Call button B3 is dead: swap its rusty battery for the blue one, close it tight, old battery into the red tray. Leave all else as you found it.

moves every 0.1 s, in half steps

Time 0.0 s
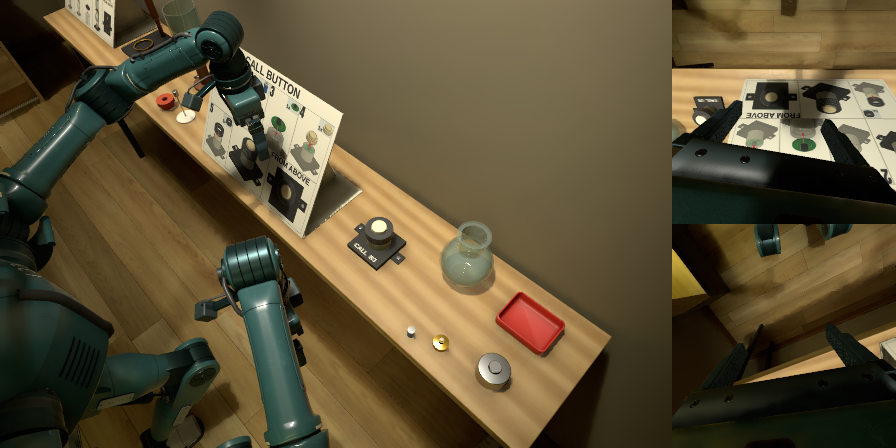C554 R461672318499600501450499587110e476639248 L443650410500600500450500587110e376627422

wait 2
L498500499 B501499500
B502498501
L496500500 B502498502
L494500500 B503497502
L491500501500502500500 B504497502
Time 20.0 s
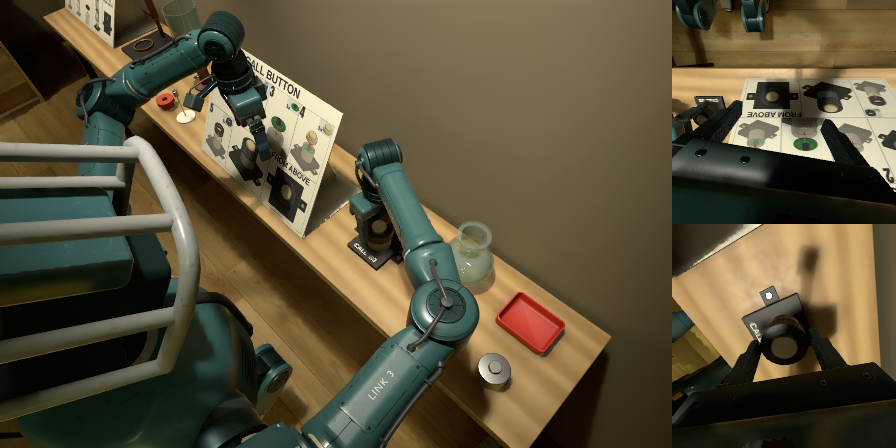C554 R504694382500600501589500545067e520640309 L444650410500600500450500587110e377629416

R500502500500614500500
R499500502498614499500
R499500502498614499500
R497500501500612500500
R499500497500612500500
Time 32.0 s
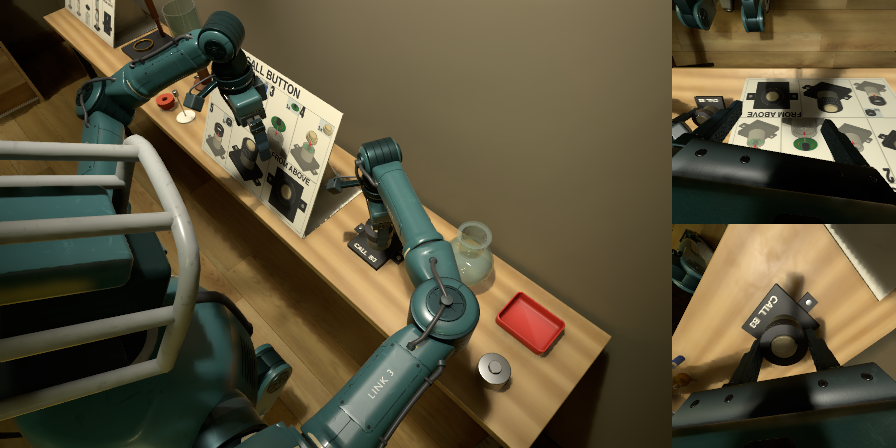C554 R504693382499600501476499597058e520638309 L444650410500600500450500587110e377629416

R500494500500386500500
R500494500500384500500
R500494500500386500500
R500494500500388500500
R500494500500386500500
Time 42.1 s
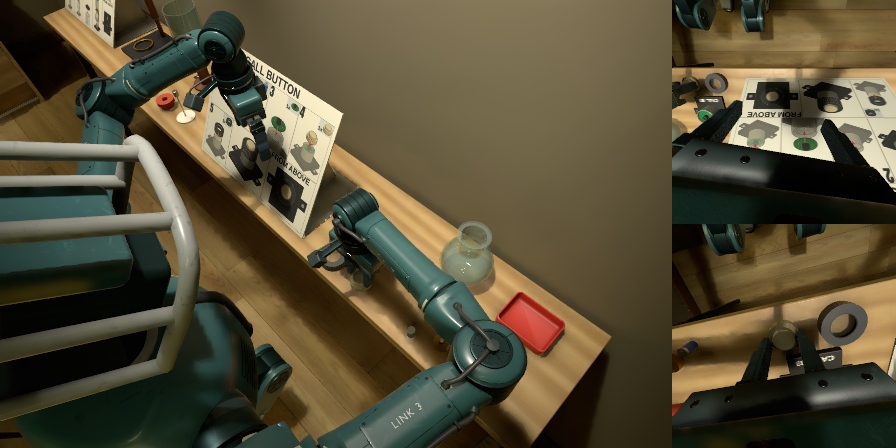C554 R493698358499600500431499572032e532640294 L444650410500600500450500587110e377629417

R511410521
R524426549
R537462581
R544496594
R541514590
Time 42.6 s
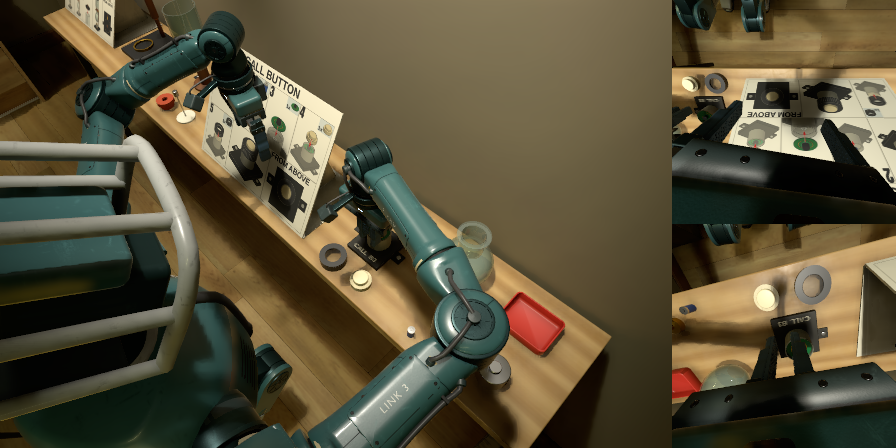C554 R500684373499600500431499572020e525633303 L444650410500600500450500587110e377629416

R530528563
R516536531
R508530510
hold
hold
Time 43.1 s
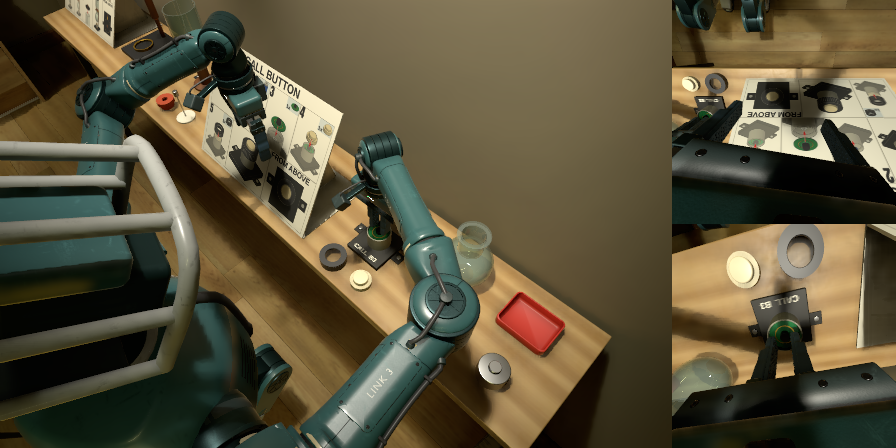C554 R505690381499600500431500572020e520636309 L444650410500600500450500587110e377629416

hold
R499508502
R498516503
R499518502
R500516500
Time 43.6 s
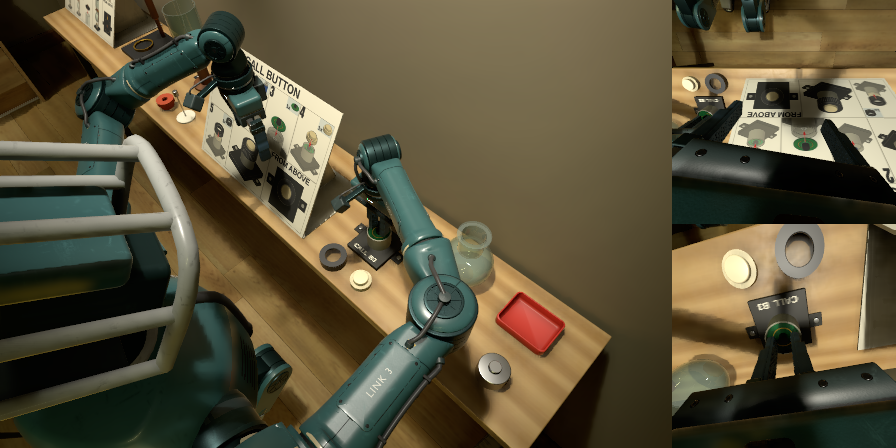C554 R504693382499600500431500572020e520637309 L444650410500600500450500587110e377629416

R500510500
hold
hold
R500500500500500500488
hold
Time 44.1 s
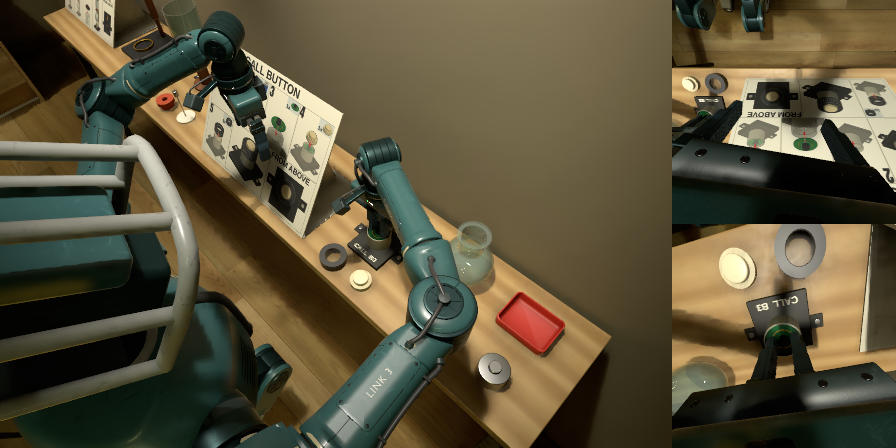C554 R504694382499600500431499572017e520638309 L444650410500600500450500587110e377629416

hold
hold
R500498500
R500488500500500500495
R499474497
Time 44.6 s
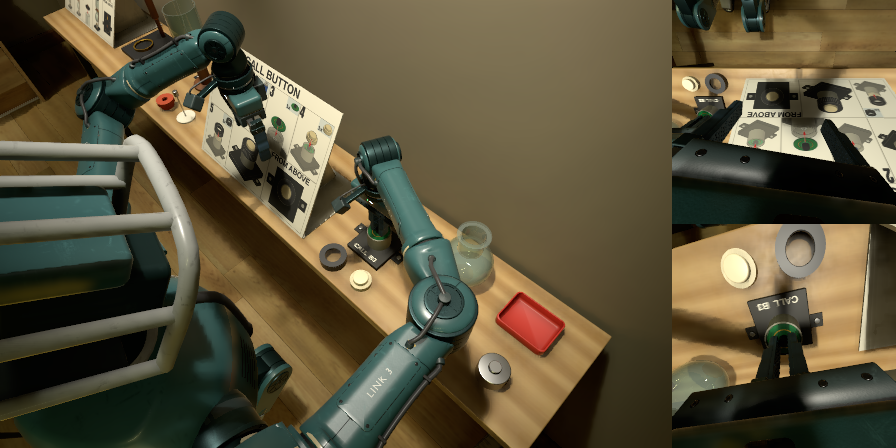C554 R505692382500600500431500572012e520637309 L444650410500600500450500587110e377629416

R499454483
R500444465
R502460436
R500486411
R500498395
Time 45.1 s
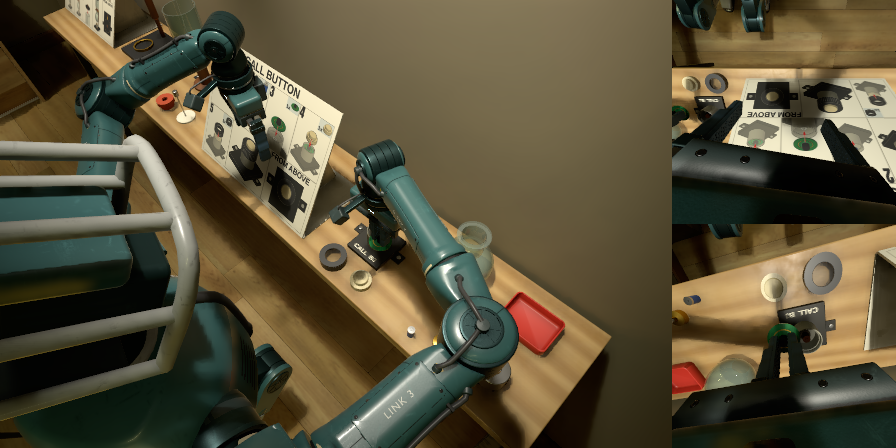C554 R504683367500600501431499572012e528633299 L444650410500600500450500587110e377629416

R500502392
R501520402
R503540418
R503566448
R502582478
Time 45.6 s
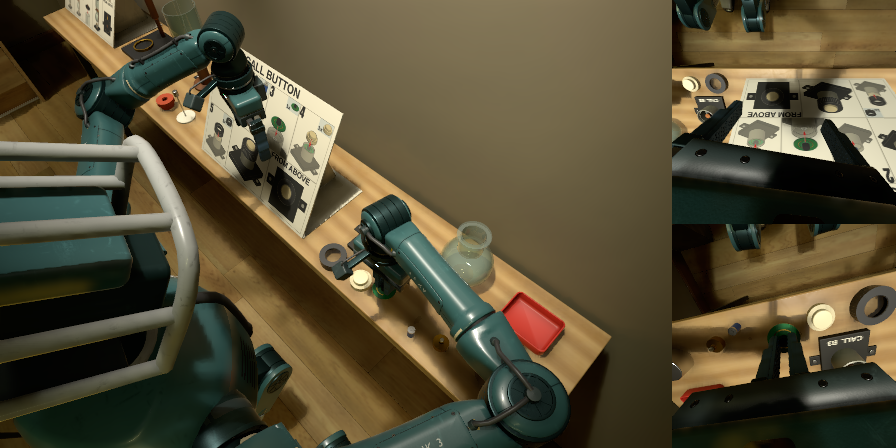C554 R505693346500600500431500572012e538637280 L444650410500600500450500587110e377629416

R500574496
R500554500
R500534500
R498522499
R500510500
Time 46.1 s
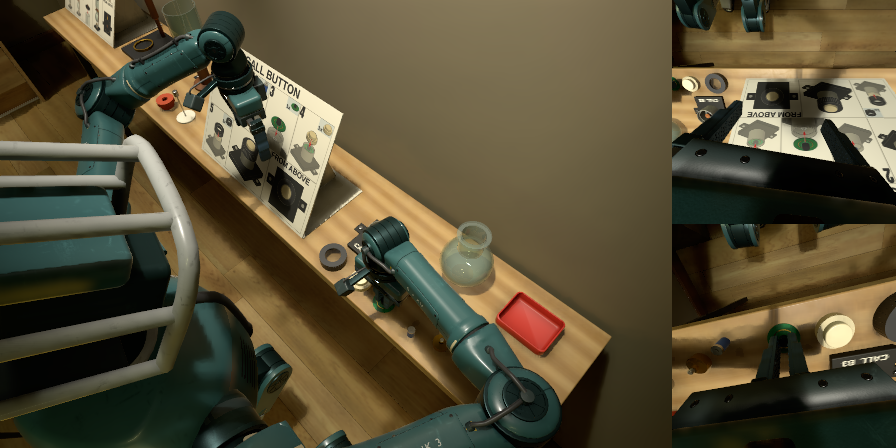C554 R505704346500600500431500572012e538644280 L444650410500600500450500587110e377629416

hold
hold
R500502500500500500514
R500502500500500500512
hold
hold
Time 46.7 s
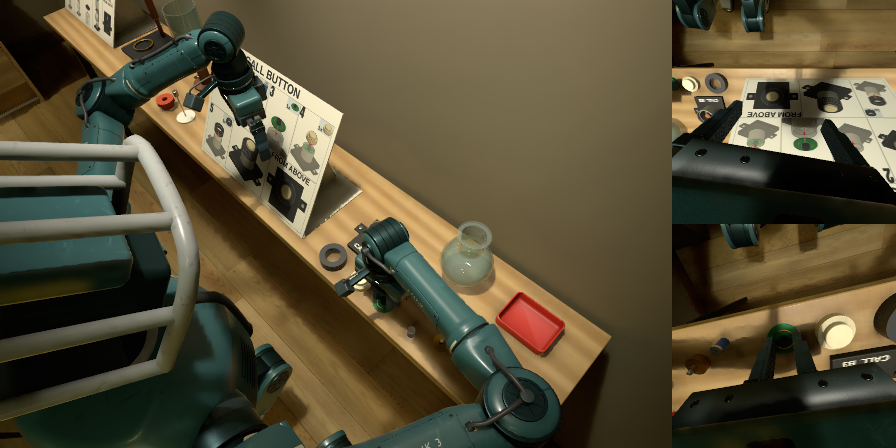C554 R505705346500600500431500572024e538644280 L444650410500600500450500587110e377629417

R499486502
R498462503
R497434510500500500492
R499414518
R500420542
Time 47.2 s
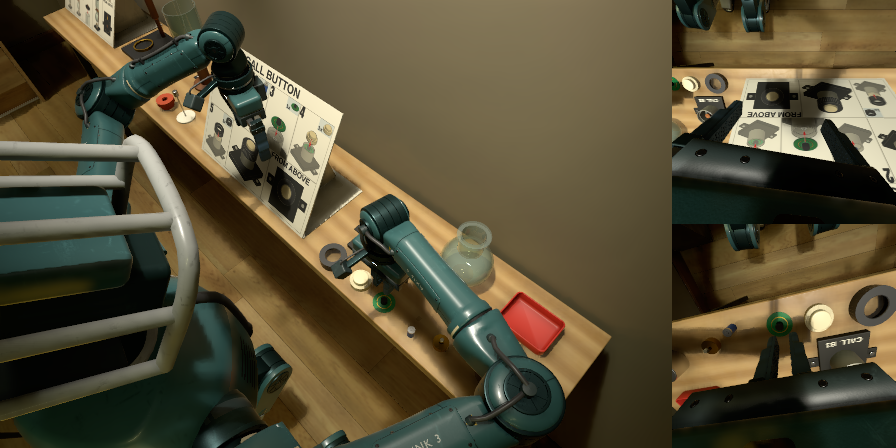C554 R505690349500600500431499572016e538638282 L444650410500600500450500587110e377629416

R501448575
R500476600500500500500
R497486610
R497500606
R499520595
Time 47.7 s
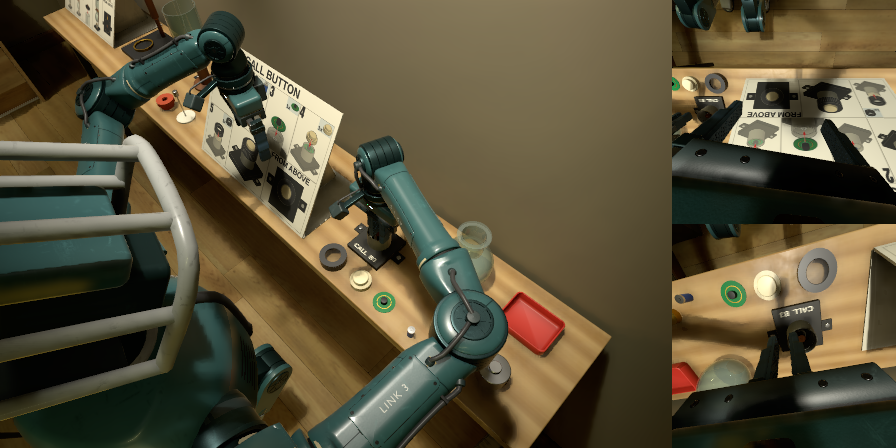C554 R504685375499600500431500572016e526634302 L444650410500600500450500587110e377629416

R501536571
R502540536
R501532510
hold
hold
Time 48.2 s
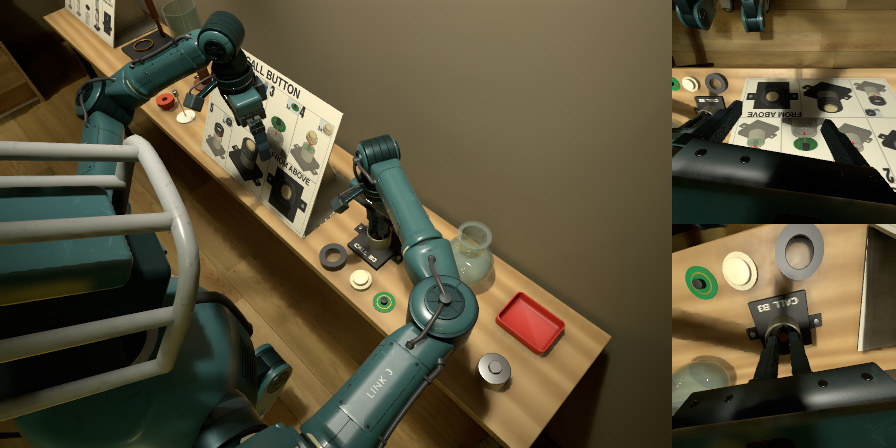C554 R504692382500600500431500572016e520638309 L444650410500600500450500587110e377629416

hold
R503508502
R505514503
R504520500
R503518499
R503518499
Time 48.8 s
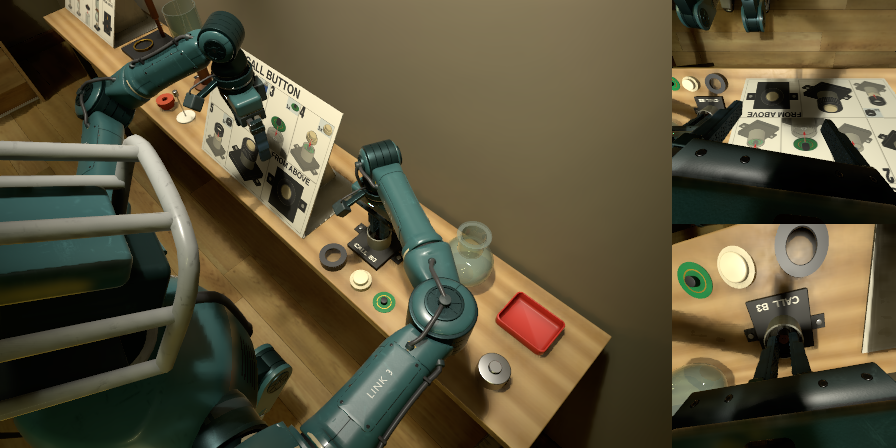C554 R505696382499600500431499572016e520639309 L444650410500600500450500587110e377629416

R500516500
R500512500
hold
hold
hold
R500500500500500500493
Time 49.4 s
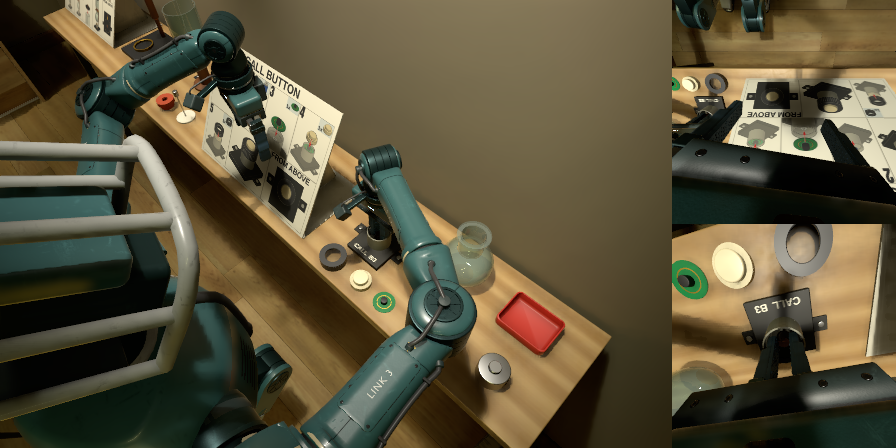C554 R505698382500600500431499572016e520640309 L444650410500600500450500587110e377629416

hold
hold
hold
R500500500500500500494
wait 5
R500496500 L508504491500502500460e503490499
R500488500 L521510477500504500460e512484500
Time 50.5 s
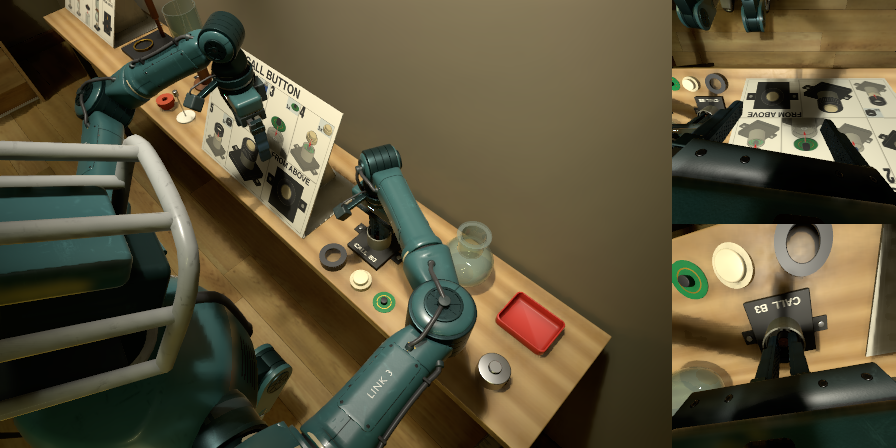C554 R505698382500600500431500572013e520640309 L444650409500600500451500587105e377628416

R500476500 L540518457500508500460e525476501
R500470500 L557526436500510500460e547474503
R502454497 L569530425500512500460e568480504
R505432491 L571530421500512500460e578488503
R517432468 L569532420500512500461e585492498
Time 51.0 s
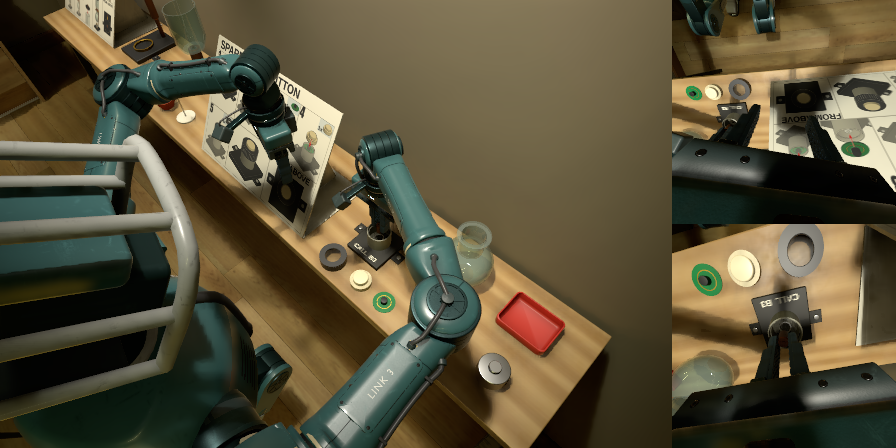C554 R505687381500600500431499572013e521635308 L459657393499600501459499591060e391623417

R536458437 L569530420498512499500
R550482413 L569532420498514499500
R554492407 L571530421498514499500
R552496406499500502500 L568532422500512500500
R553498404 L570532423501512498500
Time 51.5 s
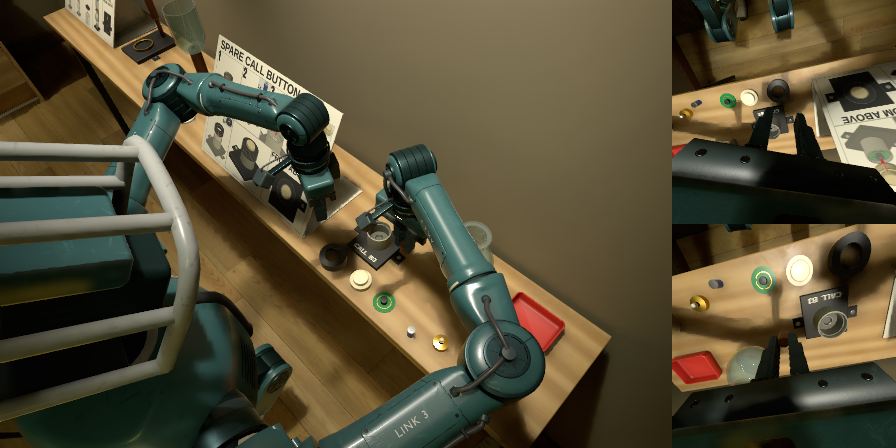C554 R517680361500600501431499572013e535632288 L477665373499600500469499595030e415622413

R560500408 L571534421501514498500e590500463
R570500419 L568532422498512499500
R583502433 L568530422498512499500
R591502450 L569532425498512499500
R597500463 L569532425501514498500
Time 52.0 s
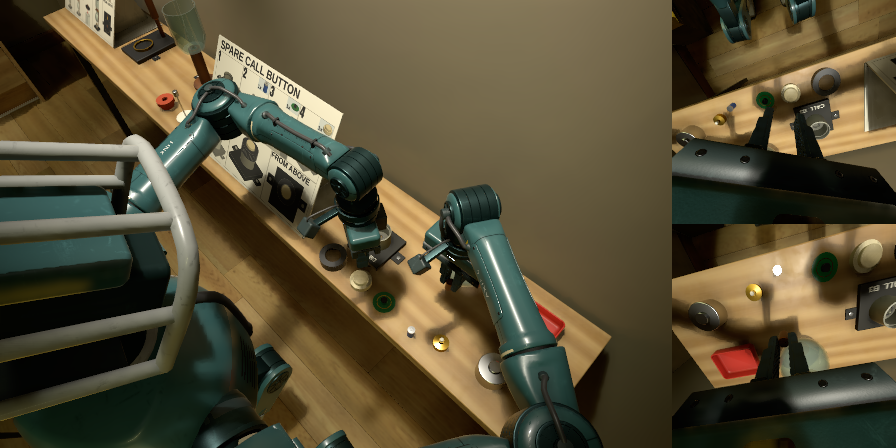C554 R537681341499600501431499572013e542634267 L496673352499600500480500598030e439624401

R604500472 L569532425501514498500
R608504476 L568532422500512500500e568510429
R608506476 L565532423498512499500
R601512479 L558542432499512497500
R589526484 L544560450499508497500
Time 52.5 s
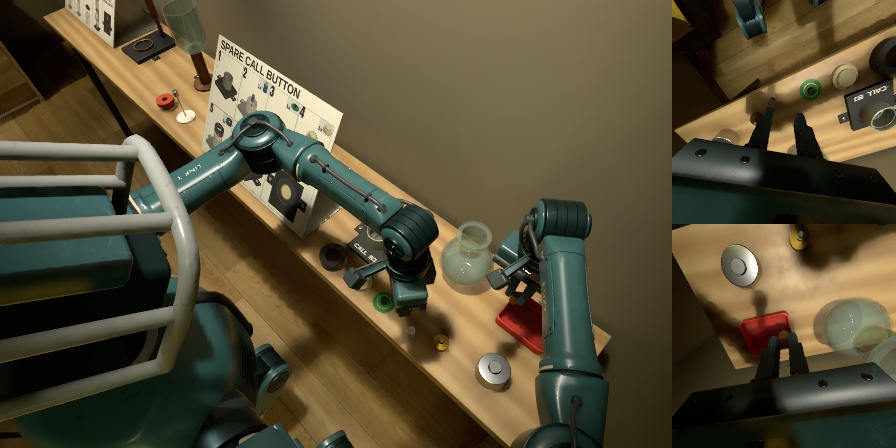C554 R564682335498600500431499572013e543634264 L513682333499600500492500600030e457629383

R566538491 L529564471500504500500
R535540496 L513552489500502500500
R510528499 L503532499
R500514500
hold
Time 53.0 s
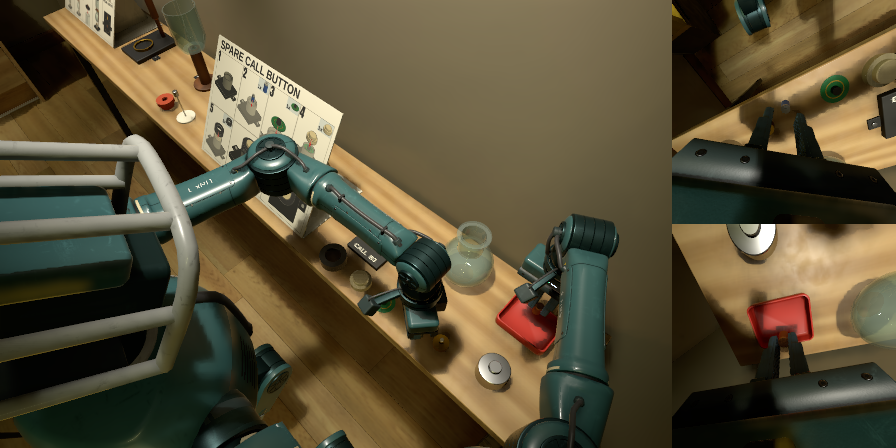C554 R573689333499600500431499572013e543638265 L517694329499600500494500600030e460635378

L502500501
hold
L500500500
L499508502
L498522503
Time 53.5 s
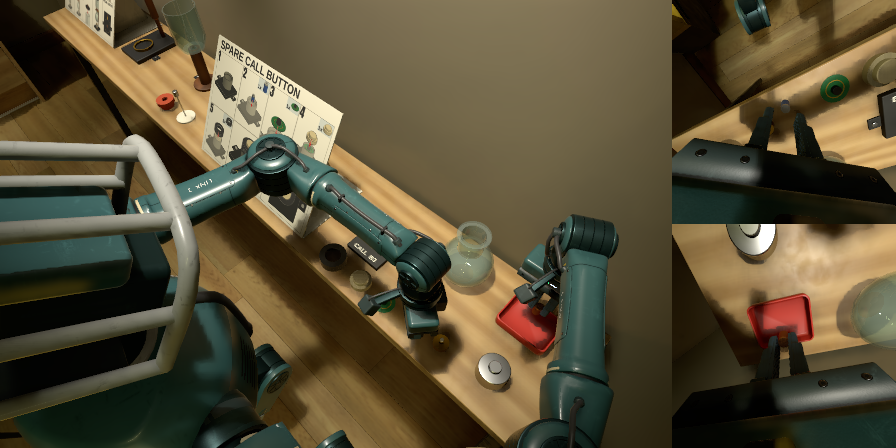C554 R573689333499600500431499572013e543638265 L517694329499600500494500600030e460635378

L498532503
L499532502
L500524500
hold
hold
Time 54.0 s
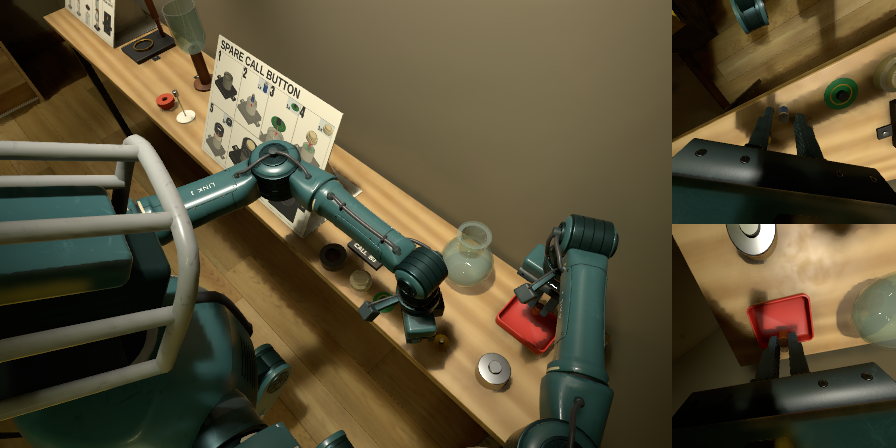C554 R573689333499600500431499572013e543638265 L516701329499600500494500600030e460639379

L500500500500500500479
hold
hold
hold
hold
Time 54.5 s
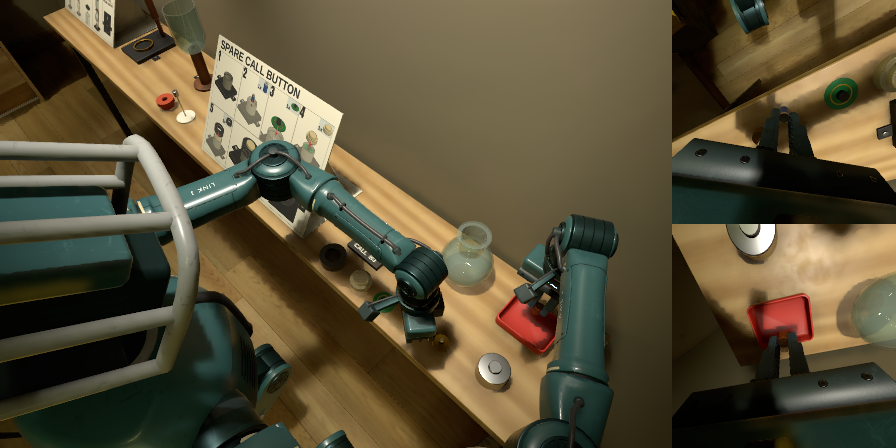C554 R573689333499600500431499572013e543638265 L516701329499600500494500600013e460639379

hold
L500496500500500500494
L500478500
L499454502
L497426512500496500500
L495416527500490500500
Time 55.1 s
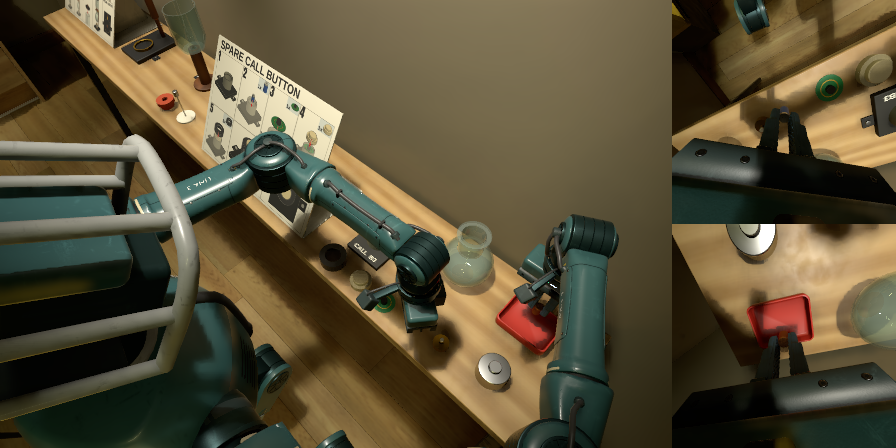C554 R573689333499600500431499572013e543638265 L516689331500600500492500600013e459635380

L488438558500478500500
L482470585500468500500
L477490600500462500500
L477494603500462500500
R500500500 L477496603500462500500e448492555
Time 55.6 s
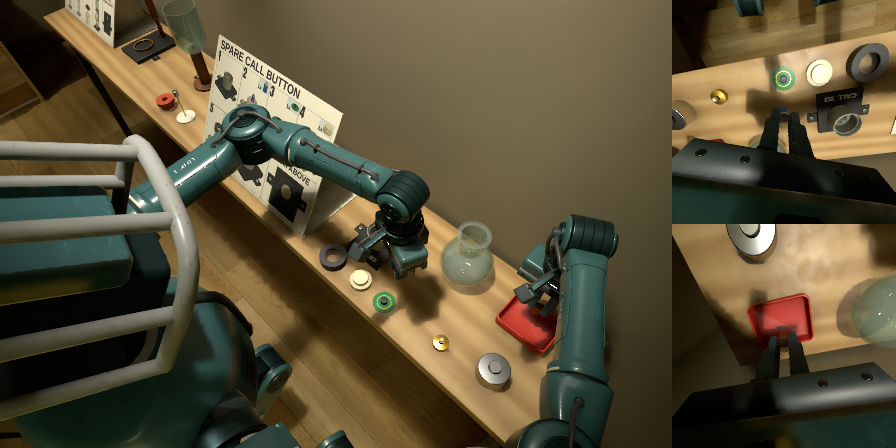C554 R573689333499600500431499572013e543638265 L511683354500600500463500593013e449631394

Re501494498 L477496600499462502500
L477496600500462500500
L475500599502462501500
L477520589502466501500
L482536573500472500500
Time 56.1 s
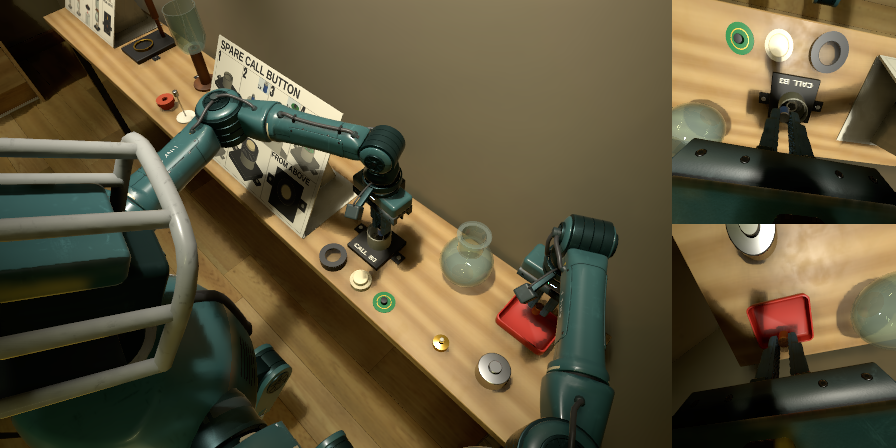C554 R573689333499600500431499572013e543637265 L505685379500600500435500576013e435631405

L490544543500484500500
L498538515
L501522498
L499508497
hold
hold
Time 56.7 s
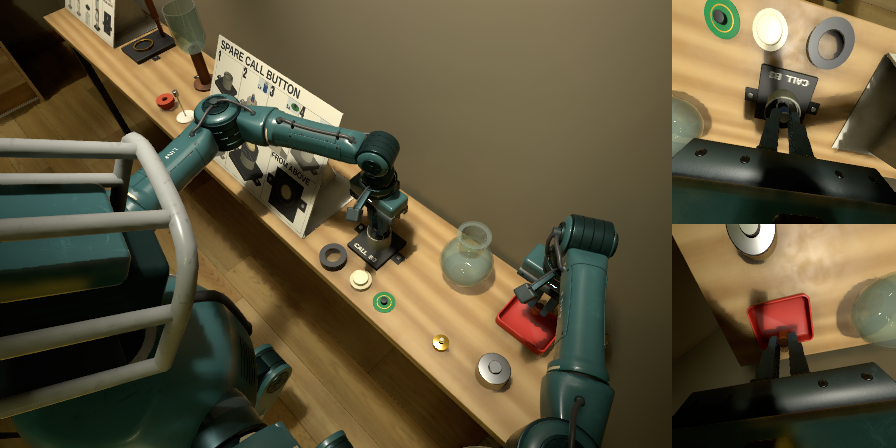C554 R573689333499600500431499572013e543637265 L504691382500600500431500573013e433635407

L504502500
L506506501
L504518500
L503526499
L503528499
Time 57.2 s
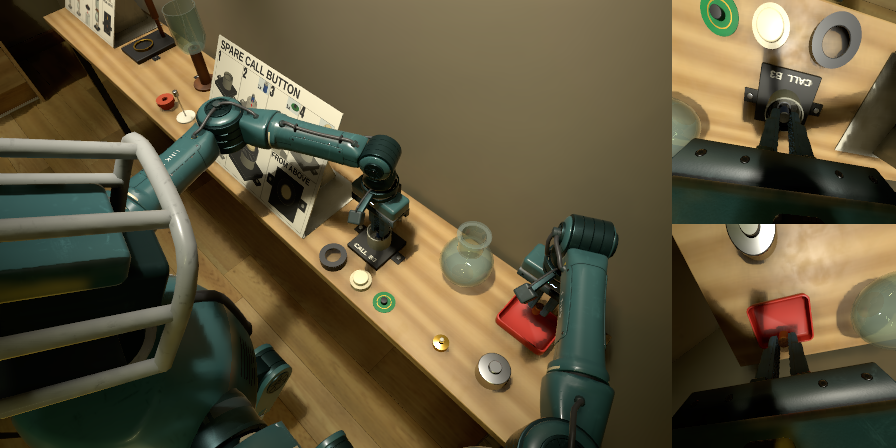C554 R573689333499600500431499572013e543637265 L505694383500600500431500573013e434637407

L500522500
L502518501
hold
L502504501
hold
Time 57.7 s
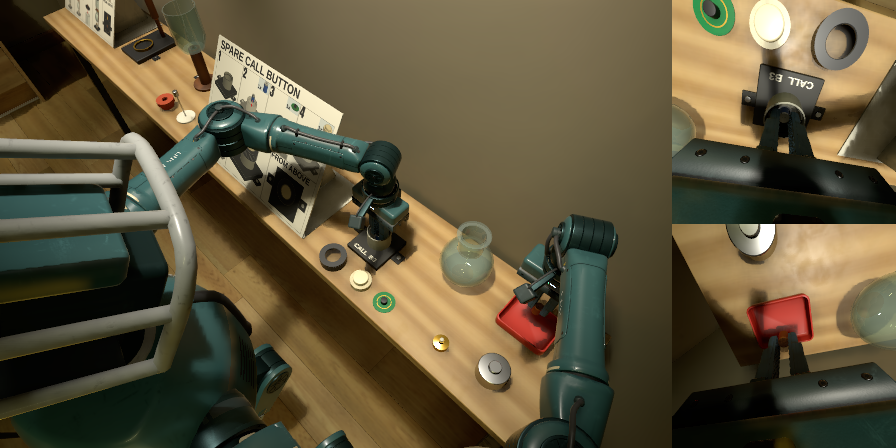C554 R573689333499600500431499572013e543637265 L505697382499600500431499573013e434638407

L500500500500500500500
hold
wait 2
L502502501500500500514
L502502501500500500504
L500500500
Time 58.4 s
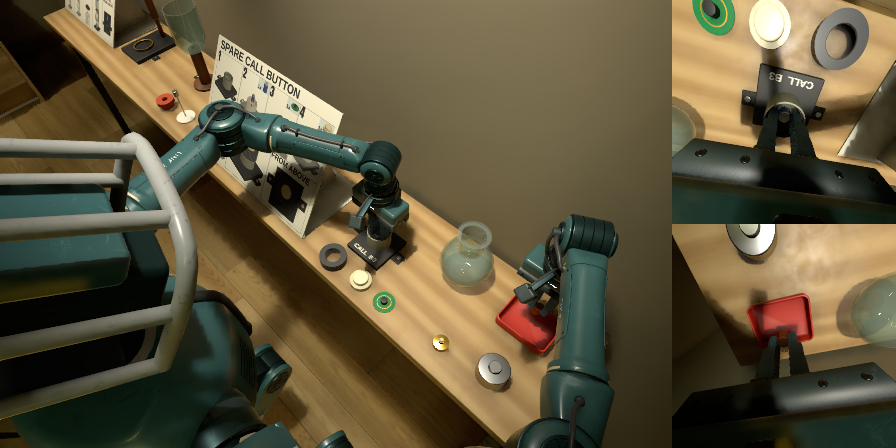C554 R573689333499600500431499572013e543637265 L505697382499600500431499573017e434638406

L503486499
L504468498500500500509
L504446486
L505430465
L505422430
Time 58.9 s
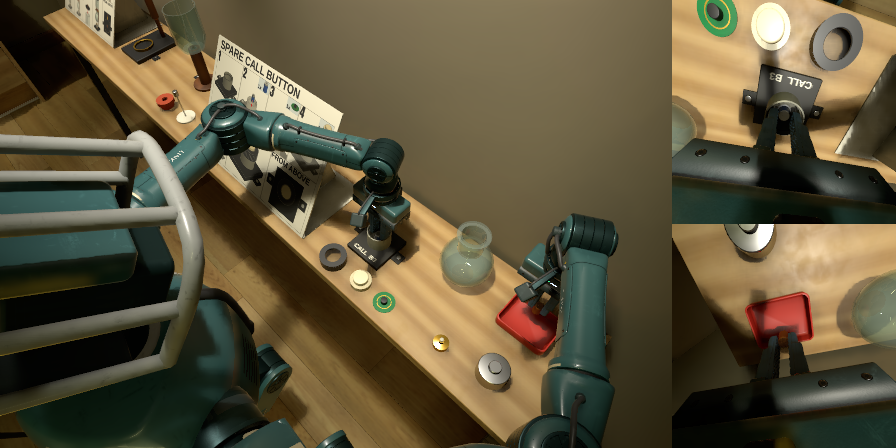C554 R573690334499600500431499572013e543637265 L504695382496600501430497572018e435637406

L506422389
L496500495501500498496
hold
L490538559500496504500
hold
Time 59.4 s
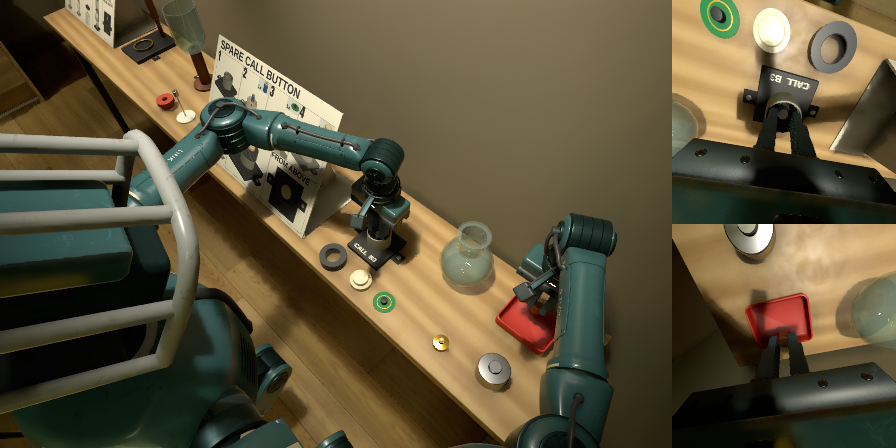C554 R573690334499600500431499572013e543637265 L504692381496600504429495570018e435636406

hold
L502484501498502499500
L501464494497502498508
L502458462496504495500
L502468427493504496500
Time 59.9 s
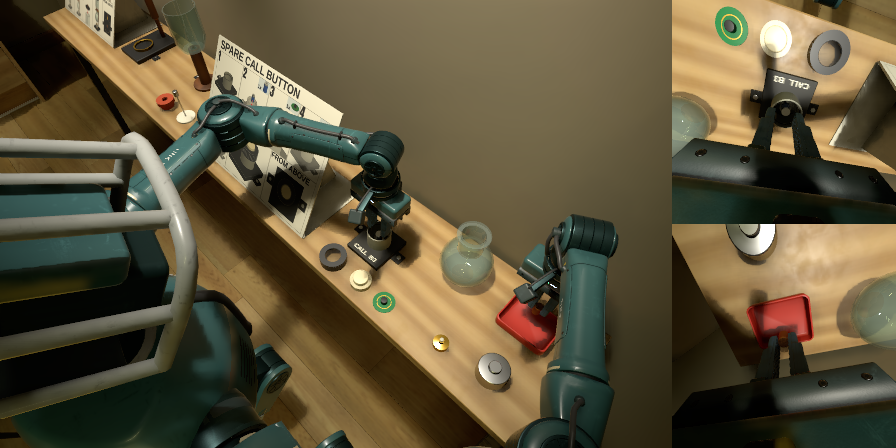C554 R573689333499600500431499572013e543637265 L504686378498600502431497572026e435634405

L503480402
L505492395e540490468
L505502391e548490459
L503512399
L500540427
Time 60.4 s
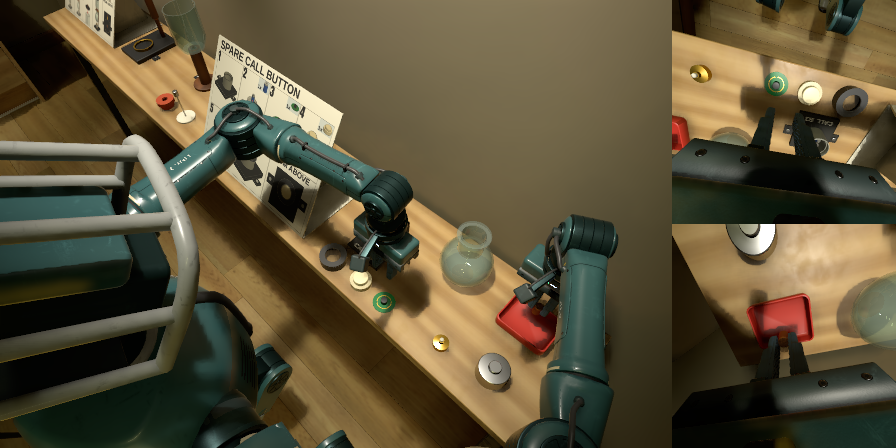C554 R573689333499600500431499572013e543637265 L505685351499600500431499573026e446632397

L499564460
L499566486
L500548496
L500526500
hold
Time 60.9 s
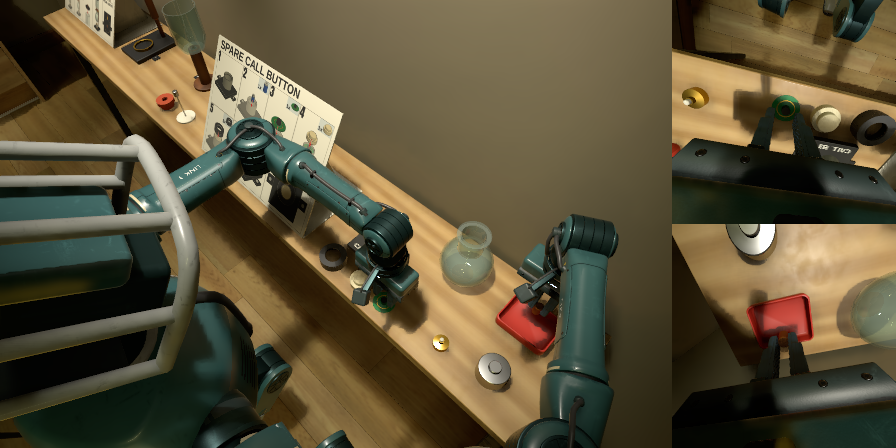C554 R573689333499600500431499572013e543637265 L505698346499600500431499573026e448639395

hold
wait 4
L499498502
hold
hold
hold
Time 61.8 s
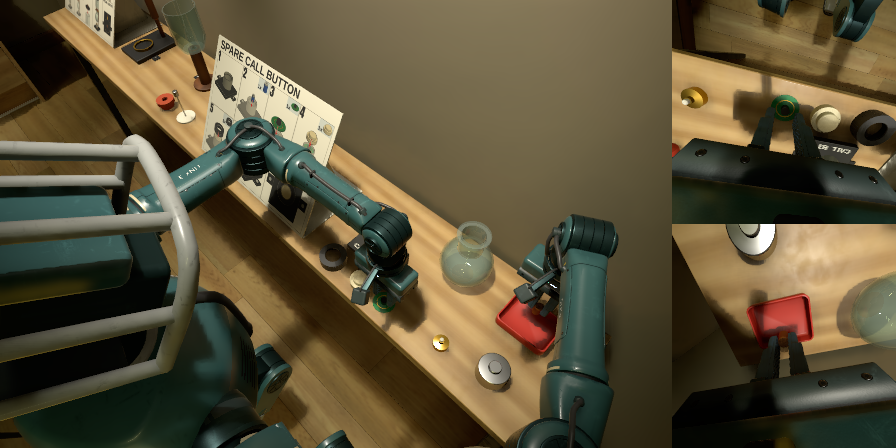C554 R573689333499600500431499572013e543637265 L505698346499600500431499573026e448639395

L499514502
L499526506
L497530505
L500526504
L500516500
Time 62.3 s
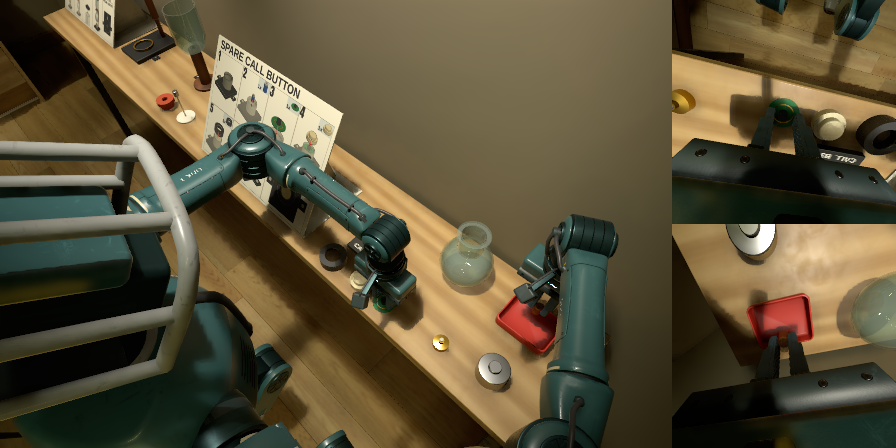C554 R573689333499600500431499572013e543637265 L505704347499600500431499573026e447642395

L500506500
hold
L500500500501500498482
hold
L500500500500500500500
hold
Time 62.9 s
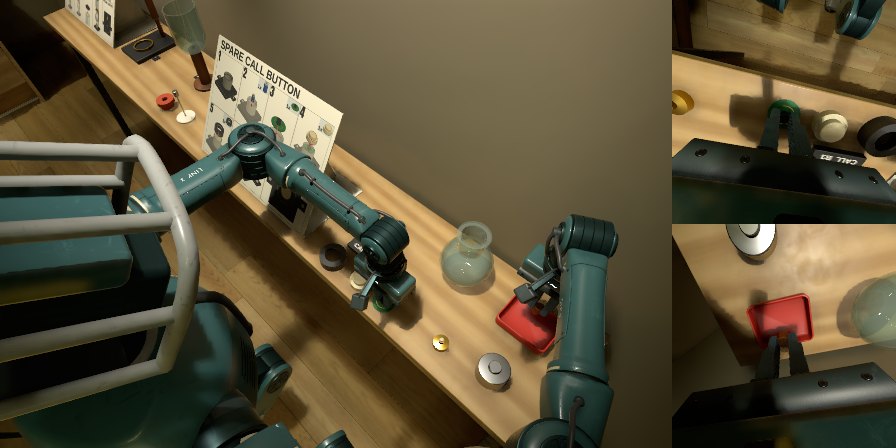C554 R573689333499600500431499572013e543637265 L505704347500600500431500573012e447643395

L500496500
L500474500
L499448502500500500495e502468501
L501422505e498456503
L504410516e495450504
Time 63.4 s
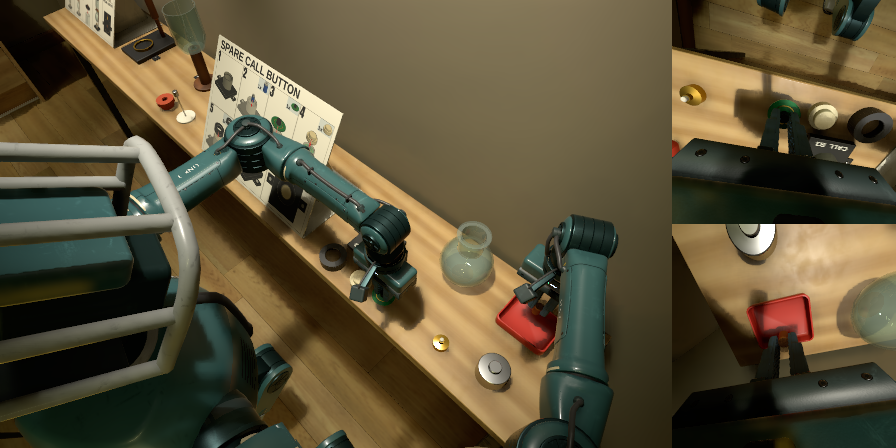C554 R573689333499600500431499572013e543637265 L505694347499600500431499573012e447637396

L503428549
L500458584
L499480607
L499496609
L498512604
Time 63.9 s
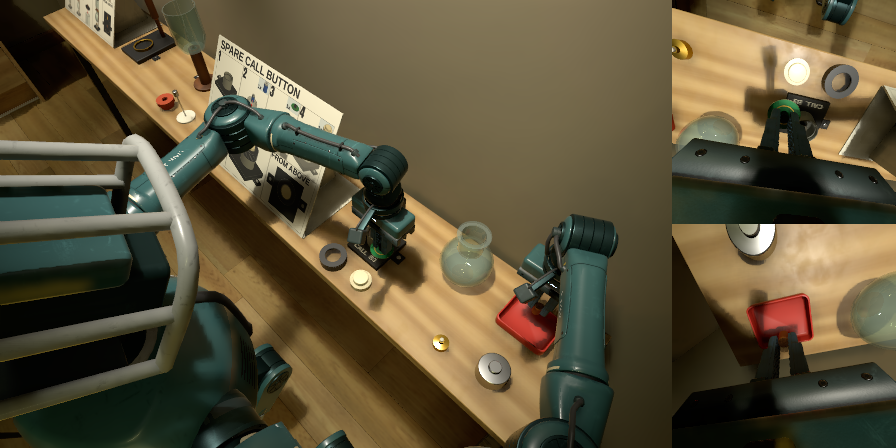C554 R573689333499600500431499572013e543637265 L505683368499600500431500573012e438633403

L497522594
L498530562
L500534528
L501524505
hold
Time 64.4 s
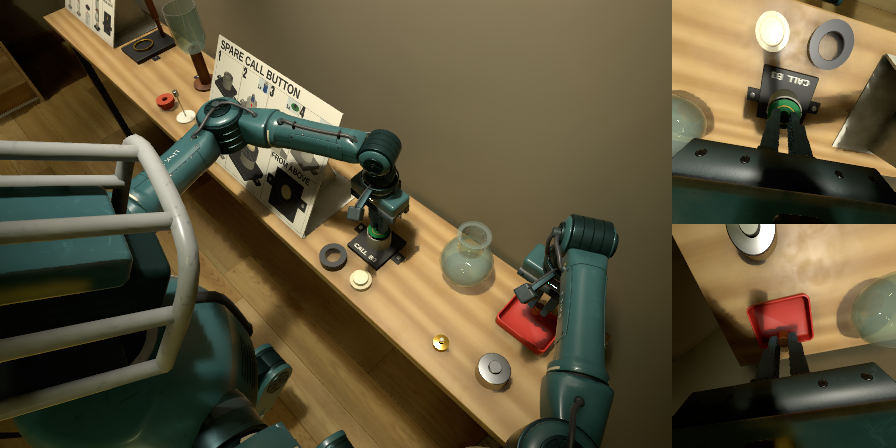C554 R573689333499600500431499572013e543637265 L504690382499600500431499573012e433637407

L500500500
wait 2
L500502500
L499506502
L501510503e500500500
L502512501e497498501
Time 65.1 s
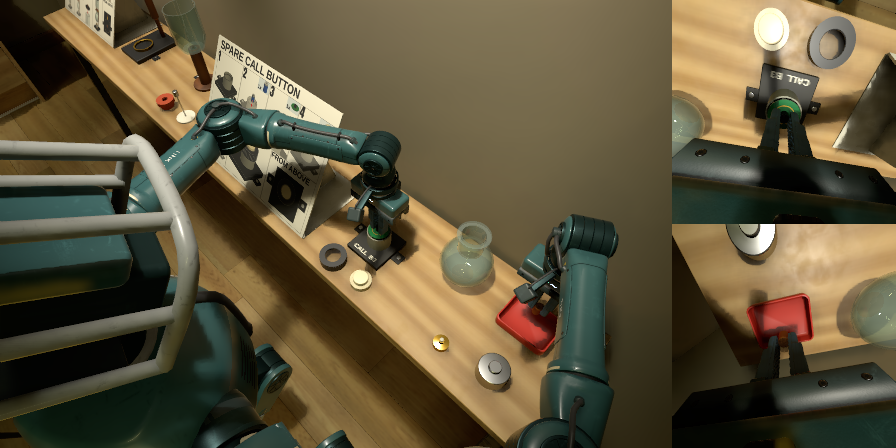C554 R573689333499600500431499572013e543637265 L504691382499600500431499573012e433637407

L500512500
L500512500
hold
hold
hold
L502502501
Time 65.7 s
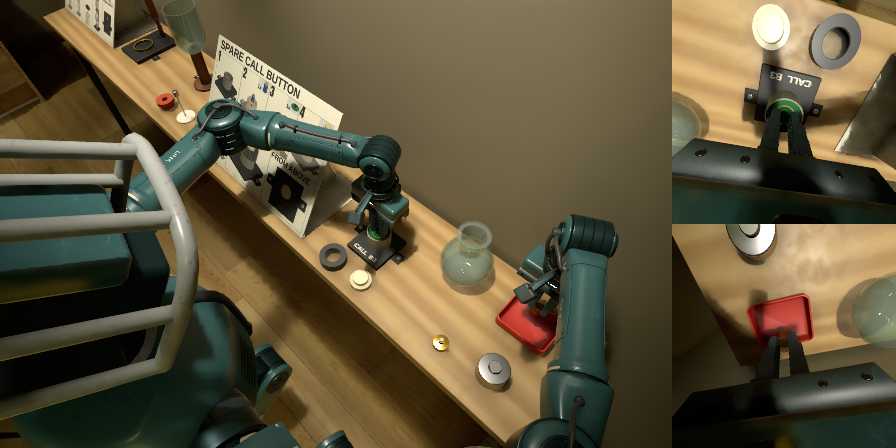C554 R573689333499600500431499572013e543637265 L505693382499600500431500573012e433637407

L501504503500500500515
L501504503500500500506
hold
hold
L501498498
L499490497
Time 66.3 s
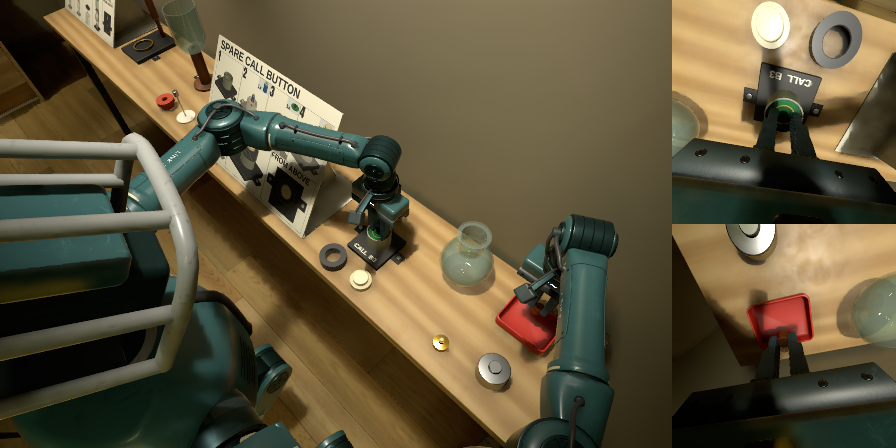C554 R573689333499600500431499572013e543637265 L505694383499600500431500573018e433638407

L498478496500500500526
L491462483
L482454464
L470464437
L462480421
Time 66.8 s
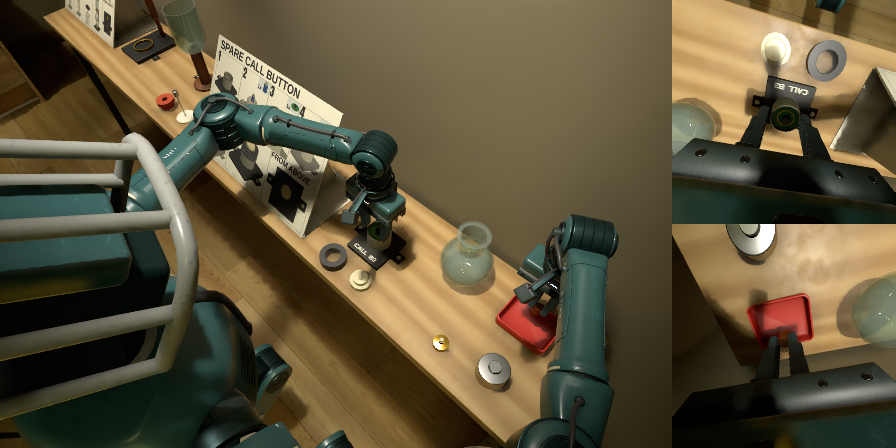C554 R573689333499600500431499572013e543637265 L501685375500600500431500573044e433634407

L458500414500500500500e504496498
L463512422e508498495
L476536443
L488556469
L496552491
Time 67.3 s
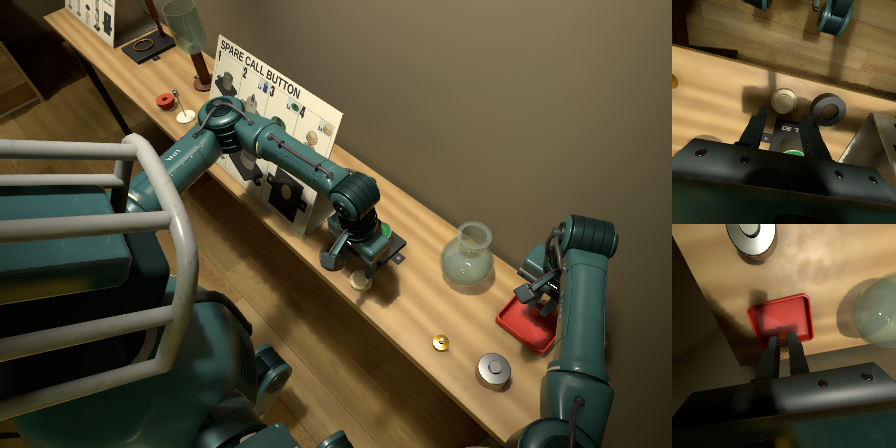C554 R573689333499600500431499572013e543637265 L494691358500600500431499572044e435636406

L499536497
L500516500
hold
hold
L500500500
L500502500
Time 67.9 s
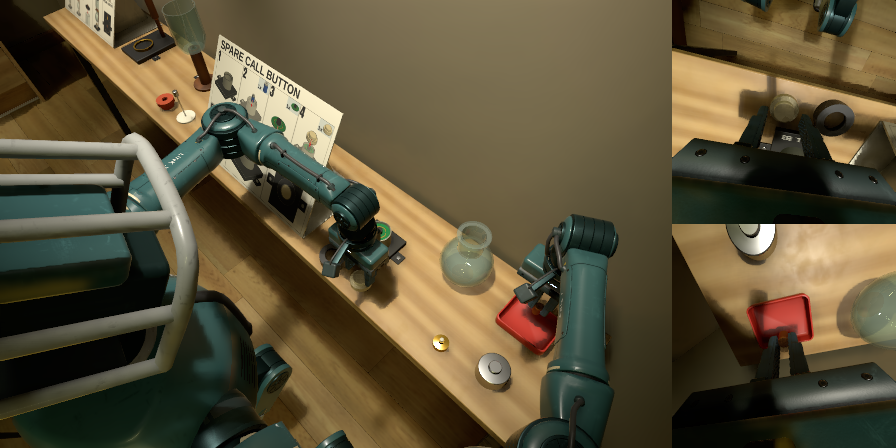C554 R573689333499600500431499572013e543637265 L493696358500600500431500573044e435639406

L501512503
L501522503
L501526503
L499524502
L500514500
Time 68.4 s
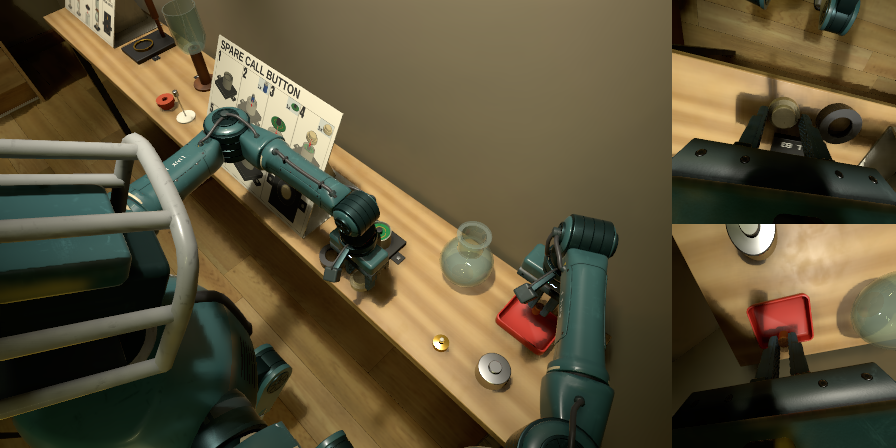C554 R573689333499600500431499572013e543637265 L493701359499600500431500573044e435641406

L500506500
hold
L500500500500500500480
hold
hold
